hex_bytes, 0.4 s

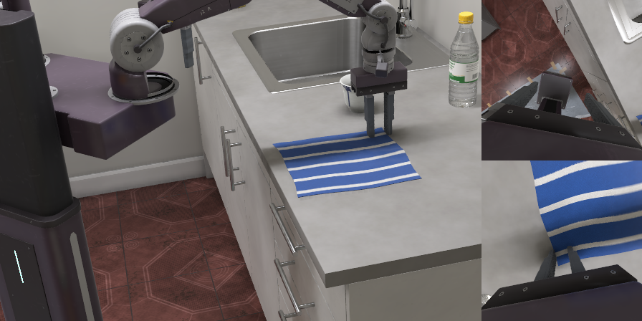R 239 773 1599, 0 100 0, -99 0 -17, 28. L -232 659 1847, 0 100 0, 83 0 -55, 110. Camera 787, -4 46 89, 100 9 0

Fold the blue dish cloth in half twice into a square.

8007F37CA800800800BE3807808803800800800000
